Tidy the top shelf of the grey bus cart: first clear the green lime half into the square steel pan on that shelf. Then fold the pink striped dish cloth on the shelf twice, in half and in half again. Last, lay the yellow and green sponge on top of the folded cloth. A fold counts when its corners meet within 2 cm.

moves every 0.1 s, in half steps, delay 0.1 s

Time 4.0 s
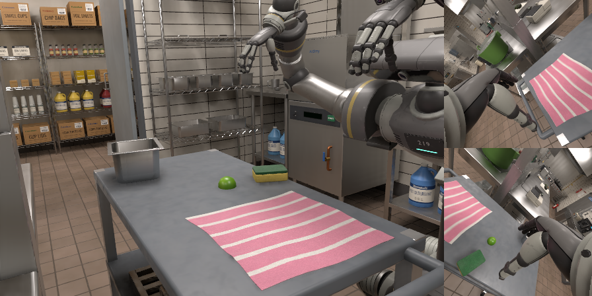C514 R528505496500600500412500453081t513490603i518589604m503590605r489590602l476588586e567517560 L566505403500600500588500548081t513510603i518411604m503411605r489410602l476412586e610493345

hold
Lm500501500
Li498500500m500516499r500509501l500502501
Li497500500m500537488r500536496l502520506
Li496500500m501547468r502554473l505545497
Li497500500m502536463r502544457l506552473
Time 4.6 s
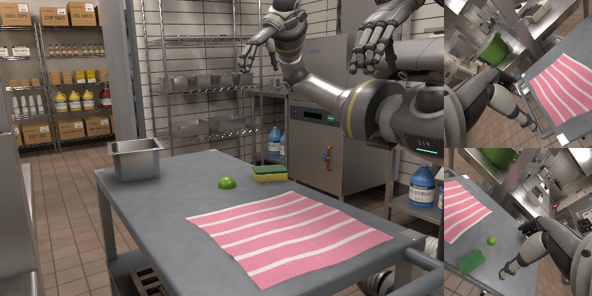C514 R528505496500600500412500453081t513490603i518589604m503590605r489590602l476588586e567517560 L566505403500600500588500548073t513510603i515411604m503438599r489434602l478424590e610493345

Lm501516473r502521462l504533460
Li499500500
Lm500501494l500500488
Lr500500498l500500496
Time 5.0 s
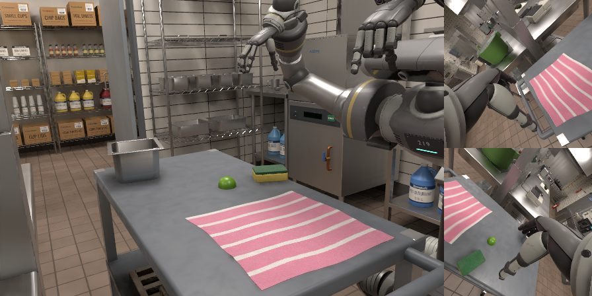C514 R528505496500600500412500453081t513490603i518589604m503590605r489590602l476588586e567517560 L566505403500600500588500548061t513511603i513411604m505463566r491467559l482467553e610493345

Rm500499500 Lr500500498
Ri498500500m500484499r500491501l500498501
Ri496500500m500463488r500464495l502480506 Lr500500498
Ri496500500m501453468r502446473l505455497
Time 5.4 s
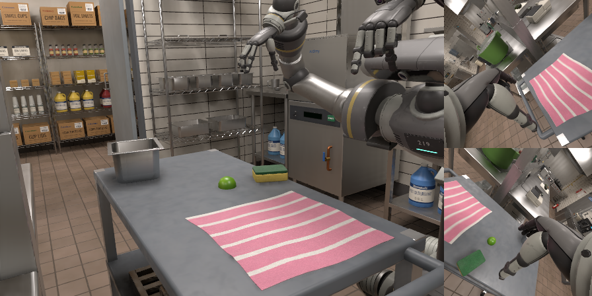C514 R528505496500600500412500453081t513490603i517589604m503580605r489584603l476586587e567517560 L566505403500600500588500548061t513511603i513411604m505464563r491467557l482468551e610493345

Ri497500500m502464463r502456456l506448473
Rm501484473l503467461 Lr500499499
Rm501496488l502489470
Rm500499494l500500486
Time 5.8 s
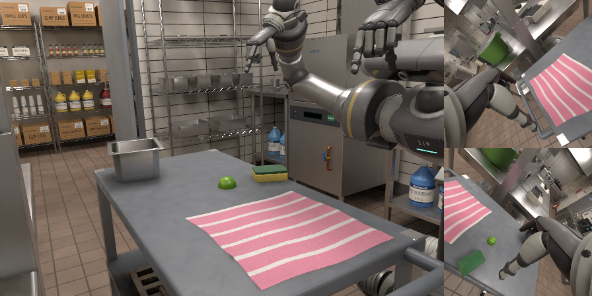C514 R528505496500600500412500453061t513490603i513589604m505537567r491533561l482532559e567517560 L566505403500600500588500548061t513511603i513411604m505464563r492467556l482468550e610493345

Rm500500496r500501496l501500496
Rl500501497
R498502501r500501497
R495506503500502500500
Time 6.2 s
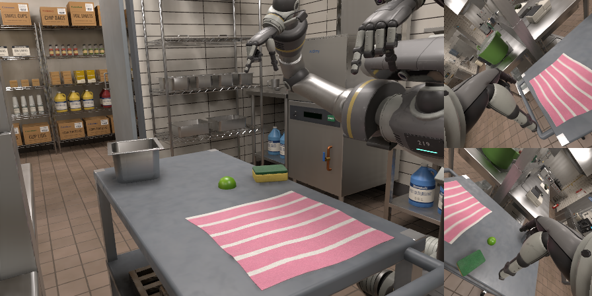C514 R528505496500600500412500453061t513489603i513589604m505537563r491534557l482533551e567517560 L566505403500600500588500548061t513511603i513411604m505464563r492466556l482468550e610493345

R491510505498504499500e501510504
R487512506498506499500e503510505
R486516508498506499500e503512505
R482520509496506499500e502518506
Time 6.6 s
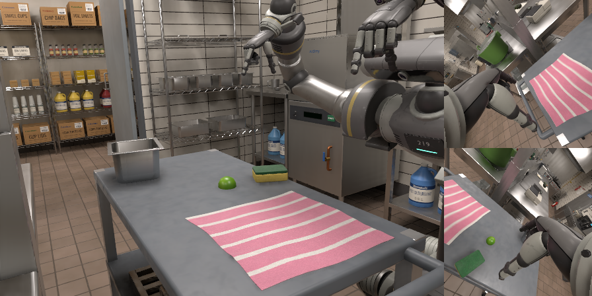C514 R526507497501600499410500455061t513489603i513589604m505537563r491534556l482533550e567519560 L566505403500600500588500548061t513511603i513411604m505464563r492466556l482468550e610493345

R477524508495506497500e500522506
R475528507497508497500e495522503
R474532505497508497500e495524503
R473534501496506499500e494526502
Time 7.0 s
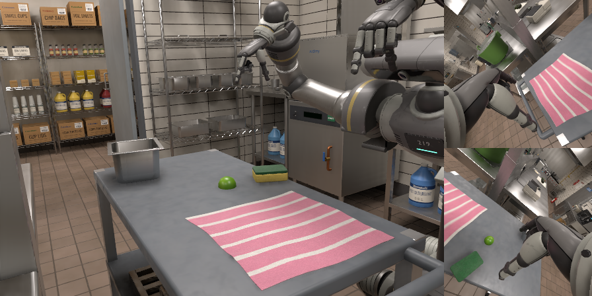C514 R521513499503600496408501460061t513489603i513589604m505537563r491534556l482533550e566523561 L566505403500600500588500548061t513511603i513411604m505464563r492466556l482468550e610493345

R473536499496506499500e492526500
R470538496497506497500e489524499
R473538491497504497500e484526496
R472540487e484522494
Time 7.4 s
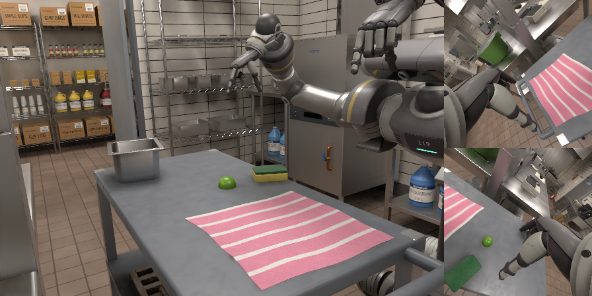C514 R515521498504600492407501464061t513489603i513589604m505537563r491534556l482533550e565529562 L566505403500600500588500548061t513511603i513411604m505464563r492466556l482468550e610493345

R472538481500502500500e482522495
R473536478e479518491
R476534473e478516489
R478534473e480512489
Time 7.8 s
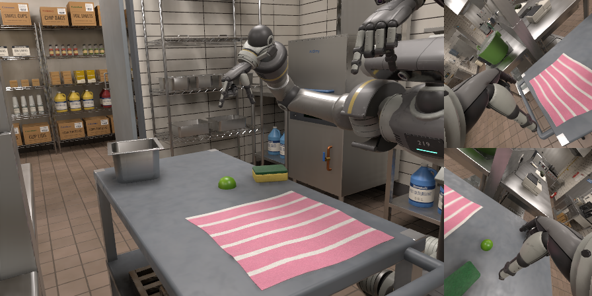C514 R509529494505600492406501465061t513489603i513589604m505537563r491534556l482533550e561534560 L566505403500600500588500548061t513511603i513411604m505464563r492466556l482468550e610493345

R480532470502498501500e480512487
R482528472504498501500
R484524471505498503500
R486524471505498503500
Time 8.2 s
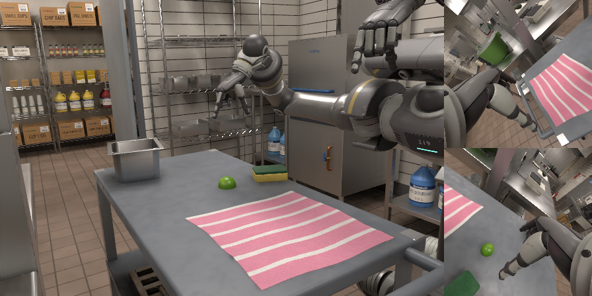C514 R505535488504600494407502464061t513489603i513589604m505537563r491534556l482533550e555537557 L567505404500600500588500548061t513511603i513411604m505464563r492466556l482468550e610493345

R486520473505496503500
R490516478503496503500e490494492
R493512481503498503500e503474503
R496508485503500503500e508468506 Le502498501
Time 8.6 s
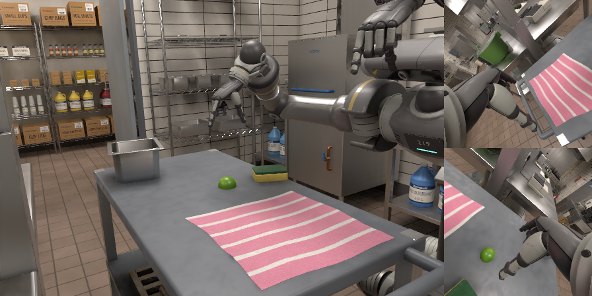C514 R502540482502600497408501462061t513489603i513589604m505537563r491534556l482533550e550539553 L566505403500600500588500548061t513511603i513411604m505464563r492466556l482468550e610493345

R496508486503498503500e501480504
R495508491502498501500e496492499
R494508493
R497502497
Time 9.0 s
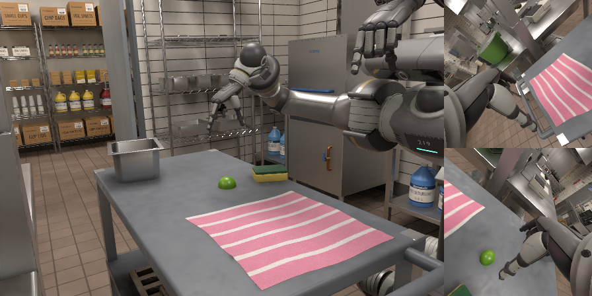C514 R501541480501600500408500461061t513489603i513589604m505537563r491534556l482533550e551535553 L566505403500600500588500548061t513511603i513411604m505464563r492466556l482468550e610493345

R502498501501500502500
hold
hold
hold
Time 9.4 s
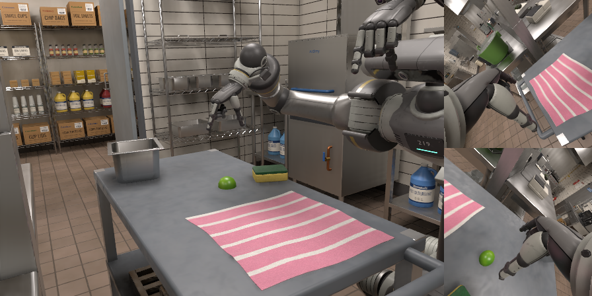C514 R501541480500600500408500461061t513489603i513589604m505537563r491534556l482533550e551535553 L566505403500600500588500548061t513511603i513411604m505464563r492466556l482468550e610493345

hold
hold
Re503494503
hold
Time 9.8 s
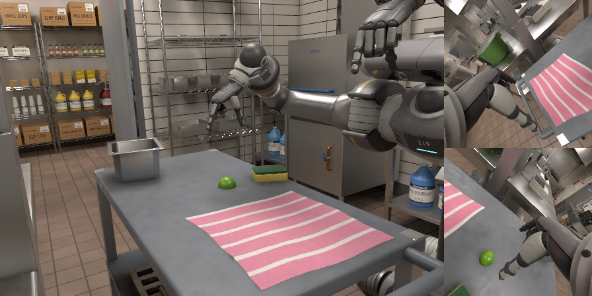C514 R501541480500600500408500461061t513489603i513589604m505537563r491534556l482533550e551535553 L566505403500600500588500548061t513511603i513411604m505464563r492466556l482468550e610493345

Re505490503 Le502498501
hold
hold
hold
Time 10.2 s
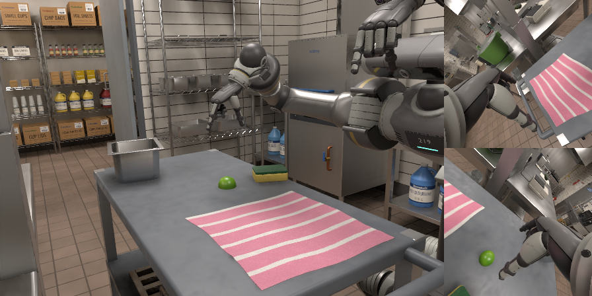C514 R501541480500600500408500461061t513489603i513589604m505537563r491534556l482533550e552533554 L566505403500600500588500548061t513511603i513411604m505464563r492466556l482468550e610493345

hold
hold
R502522499t500502501i500498501
R502546499t500505501i500496501
R500564500
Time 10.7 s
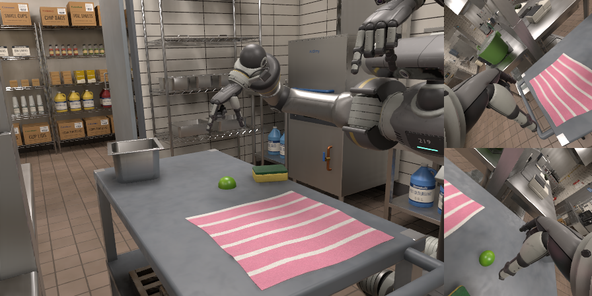C514 R501543480500600500408500461060t513490603i513589604m505537563r491534556l482533550e552534554 L566505403500600500588500548061t513511603i513411604m505464563r492466556l482468550e610493345

R500572500t500505501i500495501
R500576500i500497500
R500576500i500499499
R500574500i500502499
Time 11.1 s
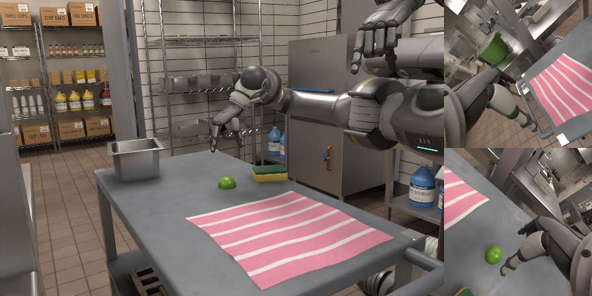C514 R501558480500600500408500461050t513495604i513579607m505537563r491534556l482533550e556537557 L566505403500600500588500548061t513511603i513411604m505464563r492466556l482468550e610493345

R502574499t500501500i500503498
R500570500t500501500i500505499
R500564500t500512502i500492501m500500498r500500498l501500499
R502548499t500500499i500505498m501500500r501500500l501500500
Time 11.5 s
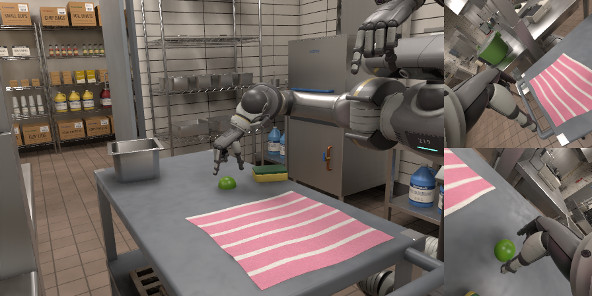C514 R501574480500600500408500461047t513497605i513578607m505537563r491534556l482533550e559538559 L566505403500600500588500548061t513511603i513411604m505464563r492466556l482468550e610493345

R502532499t500502500i500501499
R500516500t500514500i500490501m500500499r500500499l500500499
Rt500497499i500503499m499500500r499500500l500499500
Rt500505500i500494500l500500499
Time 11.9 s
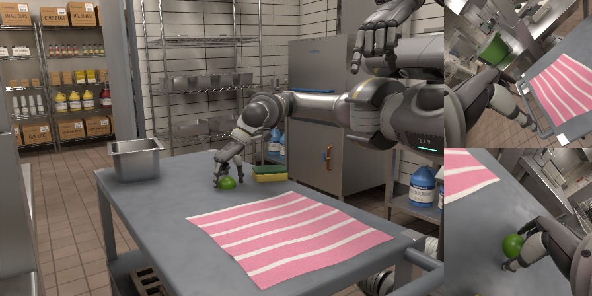C514 R501581480500600500408500461041t513503606i513577607m506537562r492534555l482533550e560539560 L566505403500600500588500548061t513511603i513411604m505464563r492466556l482468550e610493345

Rt501512499i501485499m500500498r500500498l500500498
Rt500495499i500508498m500500501r500500501l500500501
Rt500494499r500500501
Rt500500499i499512498m500500501r500500501l500500501
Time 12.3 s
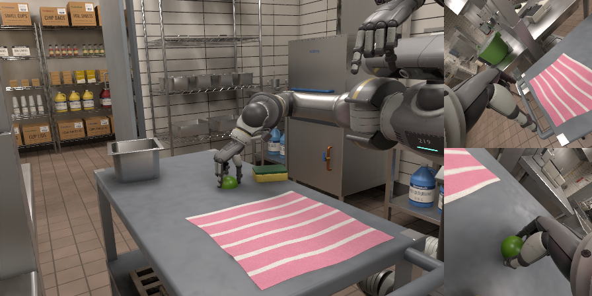C514 R501581480500600500408500461032t513507606i514567608m505537561r492534554l482533548e560539560 L566505403500600500588500548061t513511603i513411604m505464563r492466556l482468550e610493345

Rt500508500i499500500m500500497r500500498l500500498
Rt500512500i500494501l501500498
Rt500499500i500507498m500500501r500500501l500500501
Rt500499500i500507498
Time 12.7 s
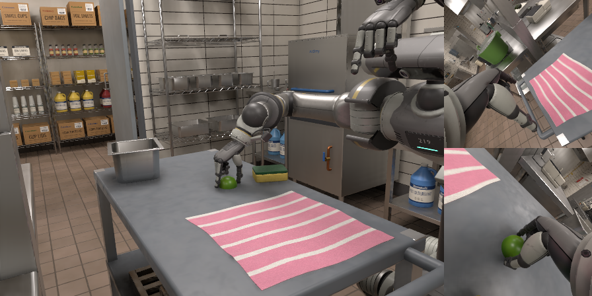C514 R501581480500600500408500461032t513510605i513573608m505537560r492533554l482533548e560539560 L566505403500600500588500548061t513511603i513411604m505464563r492466556l482468550e610493345

Rt500500499i500509498
Rt500507499i500501500m500500499r500501499l500500499
Rt500499500i500507498m500500501r500501500l501500500
Rt499500500i500502498
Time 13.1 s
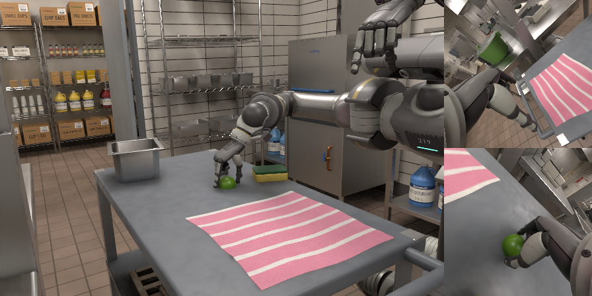C514 R501581480500600500408500461033t513511604i513578607m505537562r492534555l482533550e560539560 L566505403500600500588500548061t513511603i513411604m505464563r492466556l482468550e610493345

Rt500502500i500502498m500500501r500500501
Ri500501499
Ri500503498
Rt500503500i500503498
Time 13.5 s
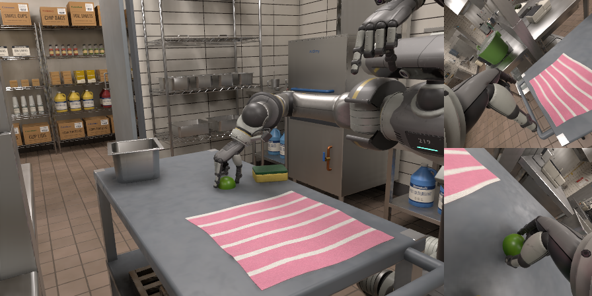C514 R501581480500600500408500461031t513513604i513577607m505537563r492534556l482533550e560539560 L566505403500600500588500548061t513511603i513411604m505464563r492466556l482468550e610493345

Ri500507498
Rt500503500i500508498
hold
Rt500503500
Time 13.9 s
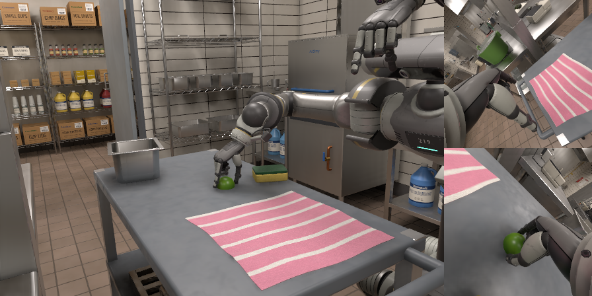C514 R501581480500600500408500461030t513516604i513581606m505537563r492534556l482533550e560539560 L566505403500600500588500548061t513511603i513411604m505464563r492466556l482468550e610493345

hold
Rt500502500
Rt500502500
hold
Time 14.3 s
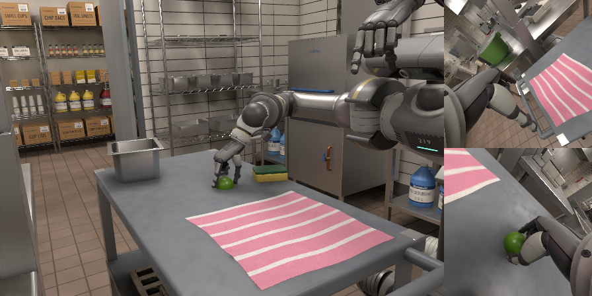C514 R501581480500600500408500461029t513518604i513583606m505537563r492534556l482533550e560539560 L566505403500600500588500548061t513511603i513411604m505464563r492466556l482468550e610493345

Rt500502500
hold
Rt499502500
hold
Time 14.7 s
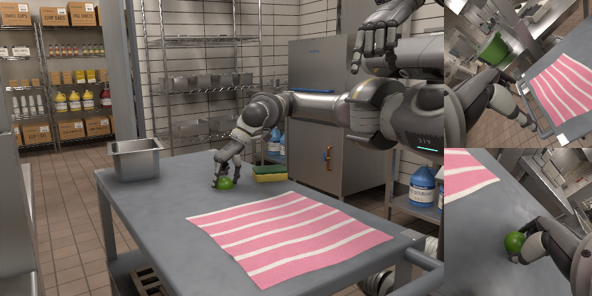C514 R501581480500600500408500461027t513520604i513583606m505537563r492534556l482533550e560539560 L566505403500600500588500548061t513511603i513411604m505464563r492466556l482468550e610493345

Rt500502500
Rt500502500
hold
Rt500502500
Rt499500500
Rt500502499i500497501m500500499r500500499
Rt501507498i500492502m500500497r500500498l500500498
Rt501510497i500488502
Rm500500497r500500497
